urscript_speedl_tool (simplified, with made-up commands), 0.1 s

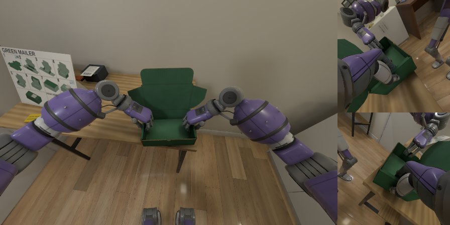R 112 466 265, 1 100 0, -100 1 -2, 4, tips 15 40 122, 21 58 123, 5 60 123, -12 62 120. L -110 450 265, 0 100 0, -99 0 17, 3, tips 18 -34 124, 22 -53 125, 8 -51 124, -12 -48 120. Base. Head 0 52. Camera 1307, 0 79 62, 100 0 0

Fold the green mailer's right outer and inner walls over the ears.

right: speedl(in_tool([0.000, 0.000, 0.000, 0.00, 0.00, 0.00]), a=5)
right: rq_move(255)
right: set_thumb([0.000, 0.000, 0.000])
right: set_index([0.000, 0.000, 0.000])
right: set_middle([0.006, -0.012, -0.001])
right: set_ring([0.000, -0.016, 0.001])
left: speedl(in_tool([0.000, 0.000, 0.000, 0.00, 0.00, 0.00]), a=5)
left: rq_move(255)
left: set_thumb([0.000, 0.000, 0.000])
left: set_index([0.000, 0.000, 0.000])
left: set_middle([0.000, 0.000, 0.000])
left: set_ring([0.000, 0.000, 0.000])
set_base([0.000, 0.000, 0.00])
set_head([0.00, 0.00])
